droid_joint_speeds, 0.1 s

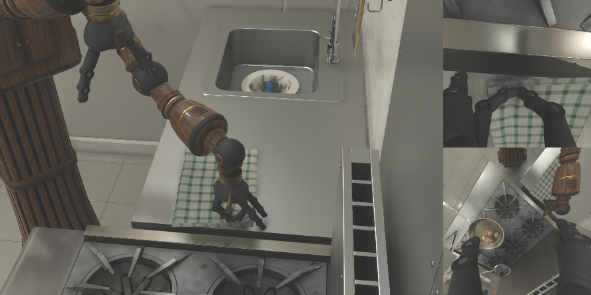R joints 110 -22 7 8 -115 -65, 666 29 583, 0 0 -100, 0 100 0, 126, tips 0 -75 145, 23 74 147, 0 74 147, -23 74 147. L joints 47 4 38 3 -86 42, 685 279 39, -2 0 -100, -71 -71 2, 0, tips 0 9 143, 23 -88 141, 0 -4 143, -23 -87 141. Torso joints 938. Camera 1598 -367 1225, -63 43 -64, 59 80 -4

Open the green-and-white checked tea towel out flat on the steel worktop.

[0.08, 0.00, -0.14, 0.02, 0.07, -0.01, 0.00, 0.000, 0.000, 0.000, 0.000, 0.000, 0.000, 0.000, 0.000, 0.000, 0.000, 0.000, 0.000, 0.13, 0.03, 0.13, -0.04, -0.56, -0.01, 1.00, 0.000, 0.000, 0.000, 0.000, 0.018, 0.020, 0.000, 0.000, 0.000, 0.000, -0.009, -0.008, 0.000]
